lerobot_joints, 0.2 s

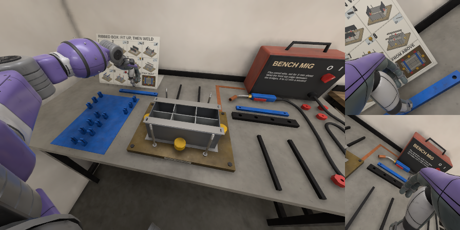R joints 108 67 -48 117 81 -88 30, 491 -250 255, -1 0 -100, 96 29 -1, 63, tips 15 7 124, 23 86 126, 6 86 125, -10 40 66. L joints 109 71 -82 68 74 -51 22, 590 548 79, 0 0 -100, -94 -35 0, 34, tips 15 -22 124, 24 -71 125, 6 -72 125, -10 -40 66. Torso joints 376. Base. Camera 172 42 434, 60 36 -71, 52 -85 0
{"right_j1.pos": 107.9, "right_j2.pos": 66.7, "right_j3.pos": -47.6, "right_j4.pos": 117.4, "right_j5.pos": 80.6, "right_j6.pos": -88.2, "right_j7.pos": 29.6, "right_grip.pos": 66, "right_thumb_x.pos": 14.7, "right_thumb_y.pos": 7.4, "right_thumb_z.pos": 124.3, "right_index_x.pos": 23.5, "right_index_y.pos": 85.5, "right_index_z.pos": 125.6, "right_middle_x.pos": 6.0, "right_middle_y.pos": 86.2, "right_middle_z.pos": 125.5, "right_ring_x.pos": -10.0, "right_ring_y.pos": 40.1, "right_ring_z.pos": 65.6, "left_j1.pos": 108.9, "left_j2.pos": 71.2, "left_j3.pos": -81.8, "left_j4.pos": 67.8, "left_j5.pos": 74.5, "left_j6.pos": -51.2, "left_j7.pos": 21.9, "left_grip.pos": 36, "left_thumb_x.pos": 14.9, "left_thumb_y.pos": -22.3, "left_thumb_z.pos": 124.2, "left_index_x.pos": 24.0, "left_index_y.pos": -71.5, "left_index_z.pos": 125.4, "left_middle_x.pos": 6.1, "left_middle_y.pos": -71.7, "left_middle_z.pos": 124.8, "left_ring_x.pos": -9.9, "left_ring_y.pos": -40.2, "left_ring_z.pos": 66.3, "t1.pos": 375.7, "forward.pos": 0.0, "left.pos": 0.0, "turn_left.pos": 0.0}

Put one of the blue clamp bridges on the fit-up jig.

{"right_j1.pos": 107.9, "right_j2.pos": 66.7, "right_j3.pos": -47.6, "right_j4.pos": 117.3, "right_j5.pos": 80.6, "right_j6.pos": -88.2, "right_j7.pos": 29.6, "right_grip.pos": 66, "right_thumb_x.pos": 14.7, "right_thumb_y.pos": 7.5, "right_thumb_z.pos": 124.3, "right_index_x.pos": 23.5, "right_index_y.pos": 85.7, "right_index_z.pos": 125.6, "right_middle_x.pos": 6.0, "right_middle_y.pos": 86.4, "right_middle_z.pos": 125.5, "right_ring_x.pos": -10.5, "right_ring_y.pos": 39.8, "right_ring_z.pos": 65.5, "left_j1.pos": 106.5, "left_j2.pos": 70.6, "left_j3.pos": -82.0, "left_j4.pos": 66.9, "left_j5.pos": 74.6, "left_j6.pos": -48.4, "left_j7.pos": 21.9, "left_grip.pos": 36, "left_thumb_x.pos": 15.0, "left_thumb_y.pos": -22.0, "left_thumb_z.pos": 124.2, "left_index_x.pos": 23.6, "left_index_y.pos": -72.2, "left_index_z.pos": 125.1, "left_middle_x.pos": 6.6, "left_middle_y.pos": -72.4, "left_middle_z.pos": 124.9, "left_ring_x.pos": -9.9, "left_ring_y.pos": -40.1, "left_ring_z.pos": 66.6, "t1.pos": 375.7, "forward.pos": 0.0, "left.pos": 0.0, "turn_left.pos": 0.0}
